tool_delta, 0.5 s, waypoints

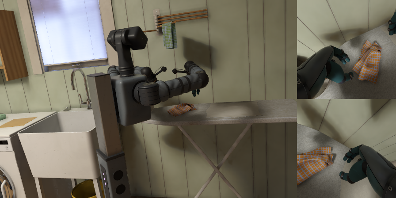R 252 359 1554, 3 100 5, 43 -6 90, 36, tips 15 21 124, 23 72 125, 6 73 125, -10 40 66, -21 39 60. L 61 366 1583, 28 95 -12, -25 -5 -97, 34, tips 15 -22 125, 24 -71 125, 6 -71 125, -10 -41 66, -21 -39 60. Camera 1357, -3 22 97, 99 12 0

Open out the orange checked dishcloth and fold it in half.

R520519511497500497501t500500500i500500500m500500500r499500500l500500499 L516504511505505502499t500500500i500500499m500500500r500500500l500500500
